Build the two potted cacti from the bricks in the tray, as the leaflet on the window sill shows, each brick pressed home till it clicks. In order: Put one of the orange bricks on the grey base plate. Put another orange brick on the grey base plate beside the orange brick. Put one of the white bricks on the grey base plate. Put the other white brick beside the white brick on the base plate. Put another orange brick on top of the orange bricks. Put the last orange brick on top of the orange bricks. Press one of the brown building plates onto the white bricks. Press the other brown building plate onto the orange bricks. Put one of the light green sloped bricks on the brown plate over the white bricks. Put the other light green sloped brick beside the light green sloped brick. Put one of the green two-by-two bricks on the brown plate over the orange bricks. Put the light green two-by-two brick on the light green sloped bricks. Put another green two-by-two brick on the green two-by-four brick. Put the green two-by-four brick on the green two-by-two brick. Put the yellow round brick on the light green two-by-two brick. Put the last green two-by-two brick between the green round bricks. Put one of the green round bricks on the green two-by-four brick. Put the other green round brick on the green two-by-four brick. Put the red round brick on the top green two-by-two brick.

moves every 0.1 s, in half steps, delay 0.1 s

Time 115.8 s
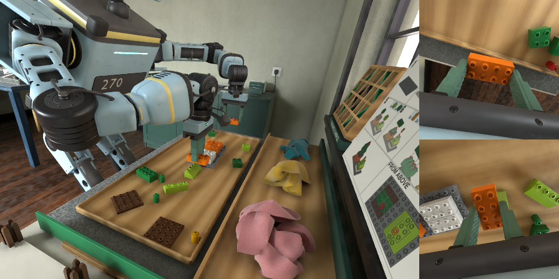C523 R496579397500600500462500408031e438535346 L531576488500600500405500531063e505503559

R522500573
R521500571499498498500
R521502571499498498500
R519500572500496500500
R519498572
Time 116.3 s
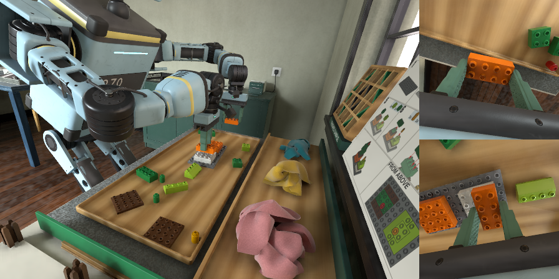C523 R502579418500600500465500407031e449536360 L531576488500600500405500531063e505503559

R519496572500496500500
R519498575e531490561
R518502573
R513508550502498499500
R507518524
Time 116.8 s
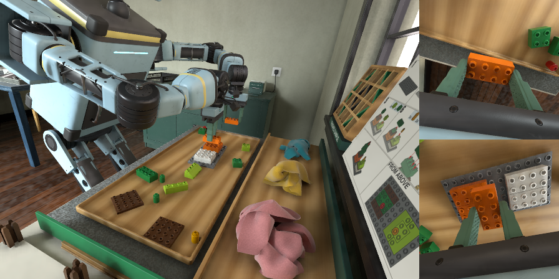C523 R507579436500600499467499406031e458534377 L531576488500600500405500531063e505503559

R504516507
R502512499
hold
hold
R500500500
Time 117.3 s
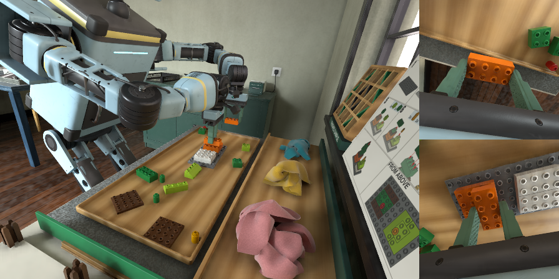C523 R508582439500600500467500405031e459536380 L531576488500600500405500531063e505503559

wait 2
R500502500
R500504500
R500506500
hold
R502502499
R502502499
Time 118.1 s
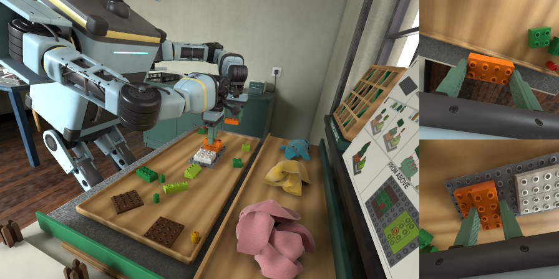C523 R508583439500600500467500405031e459536380 L531576488500600500405500531063e505503559

R500502500
hold
hold
R498502501
R497500502
R497500502
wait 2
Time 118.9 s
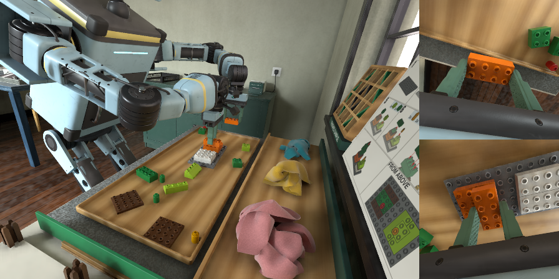C523 R508583439500600500467500405031e458536380 L531576488500600500405500531063e505503559

hold
R499500498
hold
hold
R500500500498498501500
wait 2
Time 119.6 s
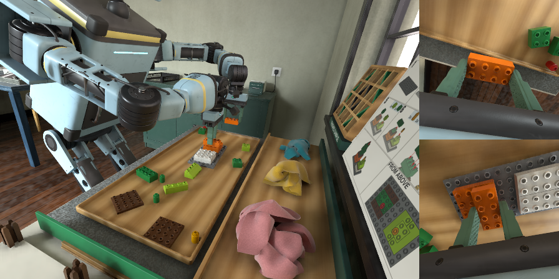C523 R507583439500600500468500405031e458536380 L531576488500600500405500531063e505503559

R502502499
R502504499500502500500
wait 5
R500506500
R500510500
R500516500
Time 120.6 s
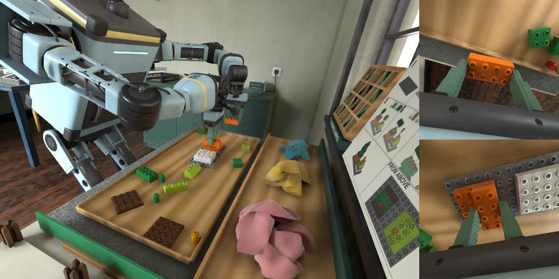C523 R508583439500600500468499405031e459536380 L531576488500600500405500531063e505503559

R500520500
R500522500
R502522499500500500500
hold
R502520499
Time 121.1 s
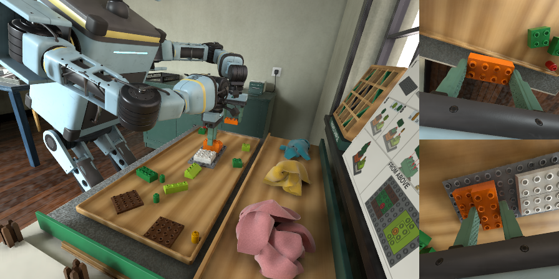C523 R508584439500600500468499405031e458537380 L531576488500600500405500531063e505503559

R502522499
hold
R500522500
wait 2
R503502501
R501502502
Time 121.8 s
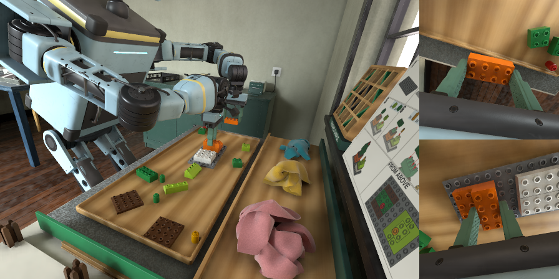C523 R508584439500600499468499405031e458537380 L531576488500600500405500531063e505503559

hold
R498502501500500500514
R498502501500500500512
hold
hold
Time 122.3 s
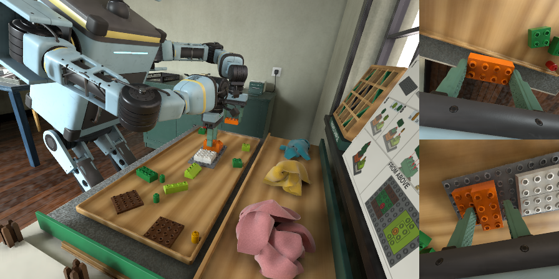C523 R508585439500600499468499405043e458537381 L531576488500600500405500531063e505503559

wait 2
R501490497
R501480497
R500470496
R495466491
R479474473500506500500
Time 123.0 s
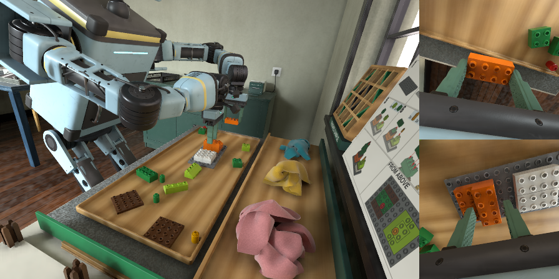C523 R508582439500600499468499405043e459535380 L531576488500600500405500531063e505503559

R466486450500510500532e479494441
R455496431500514500500e468494422
R450502420500516500500e460484412
R447506422501516502500
R445506423501516502500e447498422
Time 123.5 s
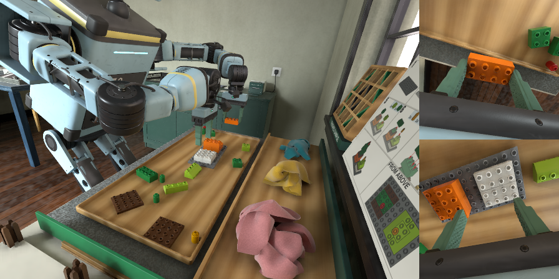C523 R498577424501600499458500409075e452533363 L531576488500600500405500531063e505503559

R442508422501516502500
R446502420500516500500
R447504422500516500500
R448506424501516502500
R451504425499516503500
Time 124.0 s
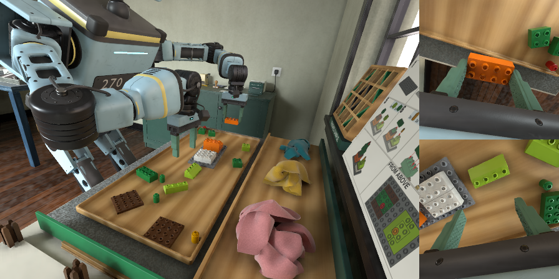C523 R483578402501600500445501417075e435534343 L531576488500600500405500531063e505503559

R451500422498516501500
R450500420500516500500e419480450
R449502421501516502500
R447504422501516502500
R448504424500516500500
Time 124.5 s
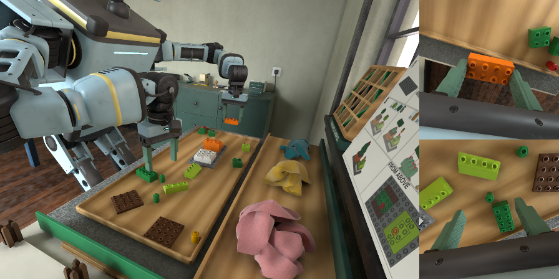C523 R470579380500600500433500426075e413530328 L531576488500600500405500531063e505503559

R448502424500516500500
R447502427500516500500
R456514438500516500500
R471526455500516500500
R485530474498510501500
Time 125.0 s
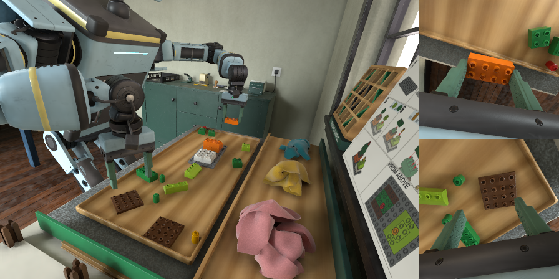C523 R456580360501600501422501437075e389524322 L531576488500600500405500531063e505503559

R497528490498504501500
R499524498
R500516500
hold
hold
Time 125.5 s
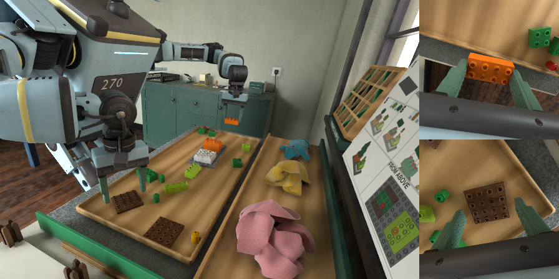C523 R454587357500600500419500441075e386525322 L531576488500600500405500531063e505503559

hold
L490500483
L480502463
R500502500 L474502448
L469500439
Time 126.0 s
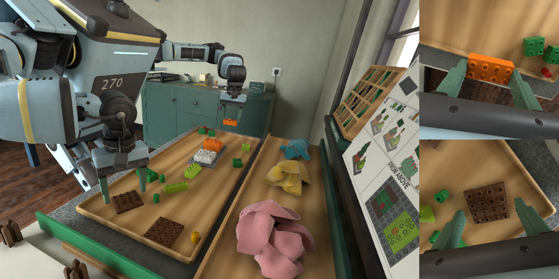C523 R454587357500600500419500441075e386525322 L529576485500600500405500531063e506503556

L469500437500502500500e520494444
L473500435
L471500436
L464504435500500500500
L462500432
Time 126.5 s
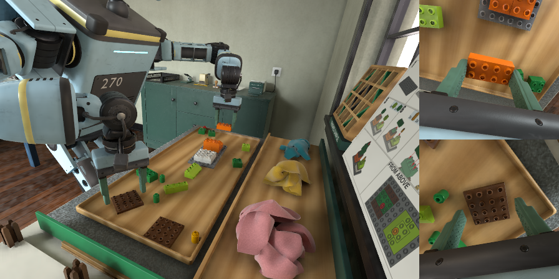C523 R454588357500600500419500441075e386524322 L520576465500600500405500532063e512503542

L463500434e511498433
L469506439
L474514448
R500498500 L485518467
L495522487
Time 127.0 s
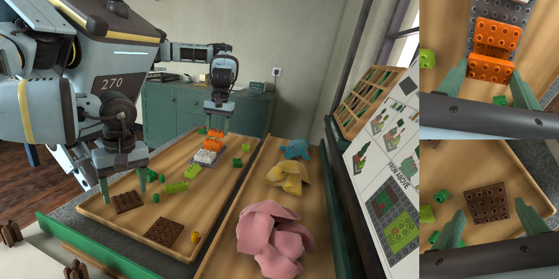C523 R454588357500600500419500441075e386525322 L512578449500600500405500532063e515504525

L498518497
L497512499
L499506498
hold
L500500500
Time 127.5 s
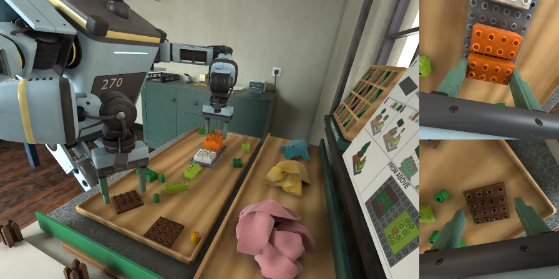C523 R454588357500600500419500441075e386525322 L511582448500600500405500532063e515507523

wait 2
L499502498
L500504496
L499506494
L498506497
L499504498
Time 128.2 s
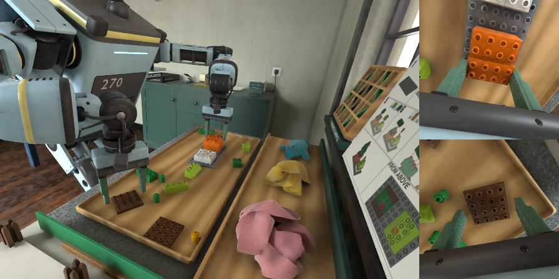C523 R454588357500600500419500441075e386525322 L511583447500600500405500532063e515507522

L500504500
hold
L500502500
hold
hold
hold
L502502499
hold
L502504499
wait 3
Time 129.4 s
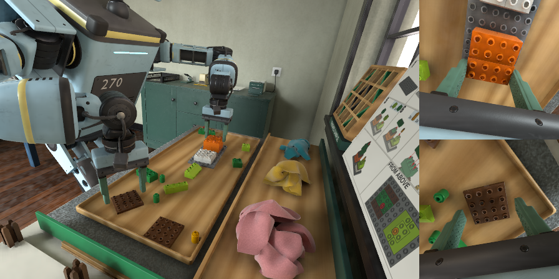C523 R454588357500600500419500441075e386525322 L511583447500600500405500532063e515508521

hold
hold
hold
L499504498
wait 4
L501508497
L501512497
L500518500
